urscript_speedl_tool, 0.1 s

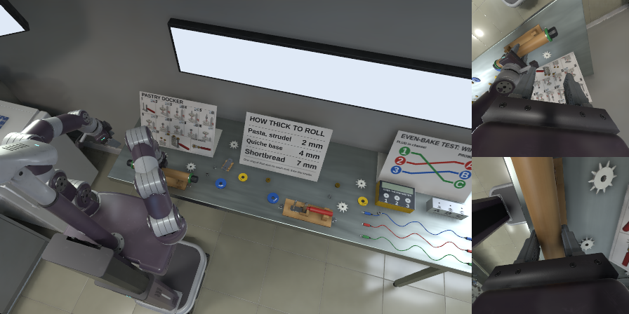R -404 1383 733, 0 100 0, 27 0 96, 44. L -565 1133 762, 20 95 23, -58 -7 81, 57. Base. Camera 1474, -2 86 51, 100 2 0

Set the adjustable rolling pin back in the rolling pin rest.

speedl(in_tool([-0.003, 0.004, 0.001, 0.00, 0.00, 0.00]), a=5) # right
rq_move(165) # right
speedl(in_tool([-0.007, -0.002, 0.002, 0.00, 0.00, 0.00]), a=5) # left
rq_move(102) # left
set_base([0.000, 0.000, 0.00])
